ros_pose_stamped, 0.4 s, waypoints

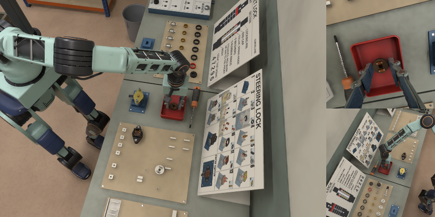R 532 251 827, 0 0 -100, -92 -38 0, 39. Base. Camera 762 -244 1768, -24 42 -87, 87 50 0
pose: {position: {x: 0.5319, y: 0.2511, z: 0.8267}, orientation: {x: 0.831, y: -0.556, z: -0.002, w: 0.001}}
gripper: {position: 0.0392}
base: {forward: 0.0000, left: 0.0000, turn_left: 0.000}

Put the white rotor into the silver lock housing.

pose: {position: {x: 0.5323, y: 0.2522, z: 0.8384}, orientation: {x: 0.832, y: -0.555, z: -0.002, w: 0.001}}
gripper: {position: 0.0502}
base: {forward: 0.0000, left: -0.0001, turn_left: 0.000}
